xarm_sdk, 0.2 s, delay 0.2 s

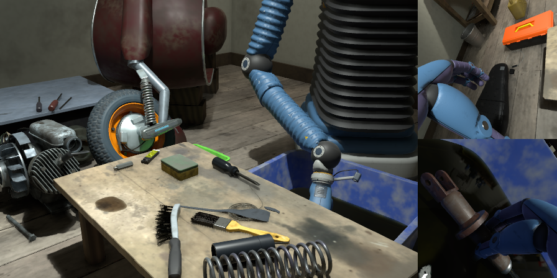R 608 -201 29, 0 0 -100, 97 -25 0, 24, tips 15 23 147, 21 62 144, 6 62 144, -11 65 138. L 875 -15 653, 0 0 -100, -100 0 0, 116, tips 15 27 139, 23 -111 142, 6 -111 142, -11 -112 137. Camera 1708 -417 770, -92 -10 -38, -10 99 -1
right.set_servo_cartesian([607.5, -200.5, 28.9, 179.9, -0.1, 75.6])
right.set_gripper_position(173)
right.move_thumb(15.3, 23.4, 146.9)
right.move_index(20.6, 62.2, 143.7)
right.move_middle(6.1, 61.8, 144.0)
right.move_ring(-10.7, 64.9, 138.2)
left.set_servo_cartesian([875.2, -15.2, 653.2, 179.9, 0.1, -90.0])
left.set_gripper_position(850)
left.move_thumb(15.1, 26.8, 138.8)
left.move_index(23.1, -110.9, 142.2)
left.move_middle(6.0, -110.8, 142.1)
left.move_ring(-10.5, -111.5, 137.5)

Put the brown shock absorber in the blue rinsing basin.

right.set_servo_cartesian([608.2, -200.4, 33.6, 179.8, -0.2, 75.6])
right.set_gripper_position(571)
right.move_thumb(15.5, -11.5, 143.0)
right.move_index(23.6, 92.6, 143.1)
right.move_middle(5.8, 97.7, 142.3)
right.move_ring(-10.8, 95.4, 138.4)
left.set_servo_cartesian([875.0, -15.1, 653.6, 179.9, 0.1, -90.0])
